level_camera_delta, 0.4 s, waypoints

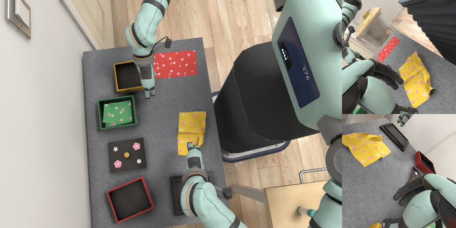R -81 849 277, 0 100 0, 2 0 -100, 34, tips 13 16 104, 18 62 106, 3 63 105. L 57 811 31, 0 100 0, 10 0 -99, 44, tips 13 -11 104, 18 -67 105, 3 -68 105. Base. Camera 918, -2 98 21, 100 2 0

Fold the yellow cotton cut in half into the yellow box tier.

R530499453500502501501t500499500i500501500m500500500 L521509523501507500492t500494500i500503500m500503500 B500500500
